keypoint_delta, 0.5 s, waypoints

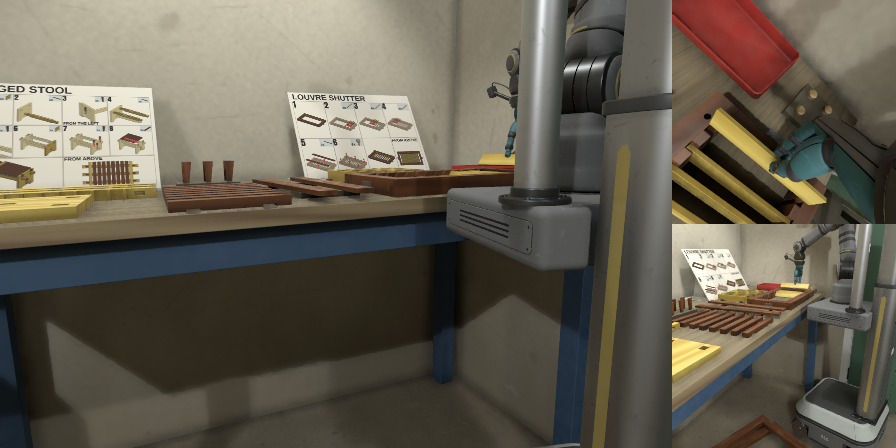R 427 22 1094, -52 84 -17, 79 54 27, 2, tips 12 32 105, 18 46 106, 4 47 105. Base. Camera 893, 0 17 99, 100 2 0

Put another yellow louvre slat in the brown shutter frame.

R496508491500504514493499512t501509497i500494498m500496498
